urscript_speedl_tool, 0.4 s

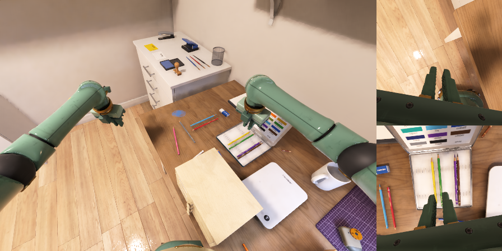R 248 485 407, 16 98 13, 64 0 -77, 12. L -316 525 452, 3 98 20, 99 0 -13, 12. Base. Head 0 50. Camera 626, 0 77 64, 100 0 0

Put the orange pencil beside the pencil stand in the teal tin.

speedl(in_tool([0.001, 0.000, 0.001, 0.00, 0.00, 0.00]), a=5) # right
rq_move(226) # right
speedl(in_tool([0.000, 0.000, 0.000, 0.00, 0.00, 0.00]), a=5) # left
rq_move(226) # left
set_base([-0.003, 0.002, -0.038])
set_head([0.00, 0.00])
